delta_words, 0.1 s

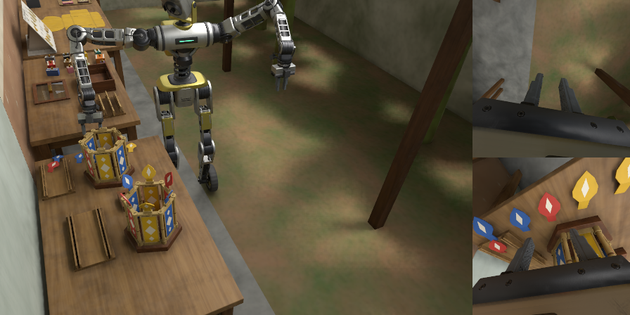R -655 1123 1495, 7 93 -37, 98 1 20, 64. L 271 893 1663, 1 100 -1, 91 0 41, 30. Base. Camera 1233, 3 63 77, 100 -5 0

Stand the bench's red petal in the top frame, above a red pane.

R right 2 down 33 near 1 tipnear 2 cw 1 L right 0
